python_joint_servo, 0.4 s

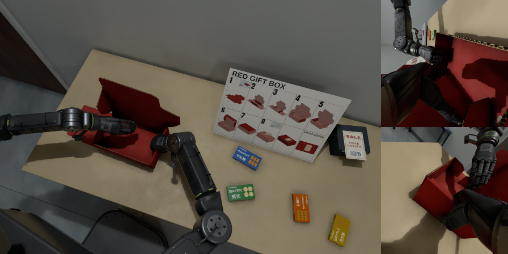R joints 67 29 -80 81 100 -61 -56, 509 -26 25, 1 1 -100, -14 99 1, 3, tips 14 34 102, 19 49 104, 4 50 104, -10 51 101, -23 50 91. L joints 54 59 -69 117 62 -39 -42, 515 147 82, 61 3 -79, -5 100 0, 81, tips 12 15 101, 17 -87 105, 3 -89 106, -10 -89 102, -23 -86 87. Torso joints 661. Base. Camera 286 -288 1027, 34 19 -92, 48 -88 0
right.servo_j([1.166, 0.499, -1.399, 1.419, 1.747, -1.062, -0.970])
right.gripper.move(0.003)
right.move_thumb(0.014, 0.034, 0.102)
right.move_index(0.019, 0.049, 0.104)
right.move_middle(0.004, 0.050, 0.104)
right.move_ring(-0.010, 0.051, 0.101)
right.move_little(-0.023, 0.050, 0.091)
left.servo_j([0.948, 1.034, -1.197, 2.046, 1.083, -0.681, -0.726])
left.gripper.move(0.081)
left.move_thumb(0.012, 0.015, 0.101)
left.move_index(0.017, -0.087, 0.105)
left.move_middle(0.003, -0.089, 0.106)
left.move_ring(-0.010, -0.089, 0.102)
left.move_little(-0.023, -0.086, 0.087)
torso.move(0.661)
base.move(0.000, 0.000, 0.000)

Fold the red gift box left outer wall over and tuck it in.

right.servo_j([1.155, 0.493, -1.406, 1.402, 1.743, -1.058, -0.979])
right.gripper.move(0.000)
right.move_thumb(0.017, 0.059, 0.087)
right.move_index(0.017, 0.034, 0.098)
right.move_middle(0.004, 0.041, 0.100)
right.move_ring(-0.010, 0.049, 0.100)
right.move_little(-0.023, 0.049, 0.091)
left.servo_j([0.970, 1.292, -1.141, 2.231, 1.301, -0.736, -0.723])
left.move_thumb(0.012, 0.011, 0.104)
left.move_index(0.017, -0.089, 0.104)
left.move_ring(-0.010, -0.091, 0.103)
left.move_little(-0.024, -0.088, 0.085)
